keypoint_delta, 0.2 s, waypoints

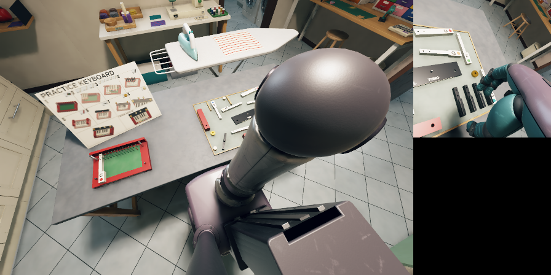R 355 464 429, 0 100 0, 42 0 91, 50, tips 15 14 125, 24 80 126, 7 79 126, -10 40 66, -21 39 60. Base. Head -20 60. Camera 667, 0 87 50, 100 0 0

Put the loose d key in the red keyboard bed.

R499500499498499497501499505t500500500i500500500m500500500r500500500l500500500 B500546500
